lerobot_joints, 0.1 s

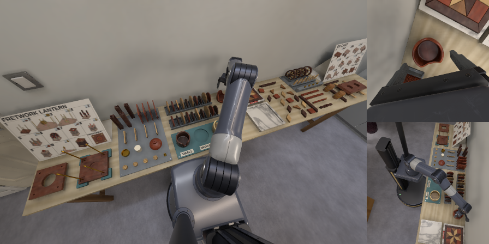R joints 28 70 38 -2 67 15, 645 -321 910, 8 -7 -99, -68 -73 0, 110. Torso joints 552. Base. Head -12 57. Camera 10 138 1564, 53 -11 -84, -20 -98 0
{"j1.pos": 28.3, "j2.pos": 69.6, "j3.pos": 37.6, "j4.pos": -1.5, "j5.pos": 66.8, "j6.pos": 15.2, "grip.pos": 100, "t1.pos": 551.8, "forward.pos": 0.0, "left.pos": 0.0, "turn_left.pos": 0.0, "pan.pos": -11.6, "tilt.pos": 57.3}

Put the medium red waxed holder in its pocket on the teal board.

{"j1.pos": 28.2, "j2.pos": 70.7, "j3.pos": 37.6, "j4.pos": -1.5, "j5.pos": 65.7, "j6.pos": 15.3, "grip.pos": 100, "t1.pos": 551.8, "forward.pos": 0.0, "left.pos": -0.1, "turn_left.pos": 0.0, "pan.pos": -11.6, "tilt.pos": 57.3}
